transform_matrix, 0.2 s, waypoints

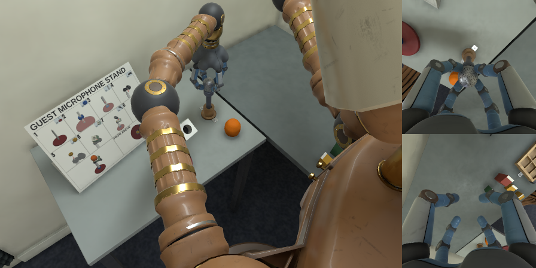R 120 -761 268, 0 0 -100, 31 95 0, 70, tips 0 -45 179, 45 0 179, 0 45 179, -45 0 179. L 630 -375 187, 0 0 -100, 95 -30 0, 42, tips 0 29 178, 33 0 178, 0 -32 178, -28 1 178. Camera 103 276 973, 39 -45 -80, -75 -66 0
right matrix: -0.951 0.308 0.001 0.120 0.308 0.951 0.003 -0.761 0.000 0.003 -1.000 0.268; gripper: 0.070; thumb: 0.000 -0.045 0.179; index: 0.045 0.000 0.179; middle: 0.000 0.045 0.179; ring: -0.045 0.000 0.179
left matrix: 0.297 0.955 0.002 0.630 0.955 -0.297 -0.002 -0.375 -0.001 0.002 -1.000 0.187; gripper: 0.042; thumb: 0.000 0.029 0.178; index: 0.033 0.000 0.178; middle: 0.000 -0.032 0.178; ring: -0.028 0.001 0.178

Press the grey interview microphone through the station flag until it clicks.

right matrix: -0.951 0.308 0.002 0.120 0.308 0.951 0.003 -0.760 -0.001 0.003 -1.000 0.268; index: 0.044 0.000 0.179
left matrix: 0.292 0.956 0.012 0.629 0.956 -0.292 -0.001 -0.375 0.002 0.012 -1.000 0.224; gripper: 0.027; thumb: 0.000 0.011 0.169; index: 0.005 0.000 0.164; middle: 0.000 -0.004 0.163; ring: 0.000 0.000 0.163
